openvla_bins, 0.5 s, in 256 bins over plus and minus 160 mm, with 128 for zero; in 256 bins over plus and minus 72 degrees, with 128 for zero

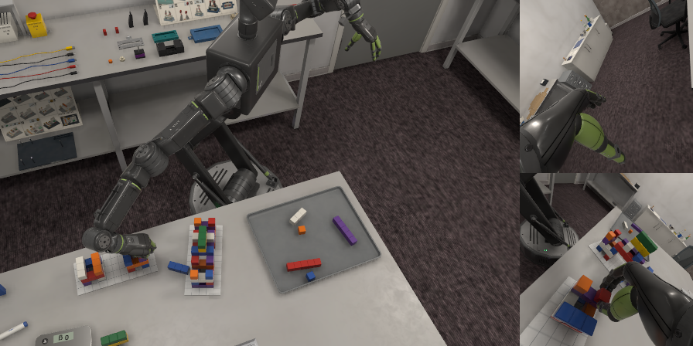R -401 268 1471, -7 57 82, 92 -27 27, 20, tips 14 28 124, 24 63 125, 6 63 126, -10 43 56, -22 42 51. L 407 -483 1747, -6 59 81, -90 -37 21, 96, tips 15 12 123, 21 -106 124, 4 -106 125, -13 -107 122, -28 -104 102. Base. Camera 1469, 6 -59 -81

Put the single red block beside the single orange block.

128 128 128 128 128 128 94 128 116 130 129 139 129 128 139 129 128 128 132 128 127 131 128 128 128 128 128 128 255 128 128 128 128 128 128 128 128 128 128 128 128 128 128 128 128 128 128
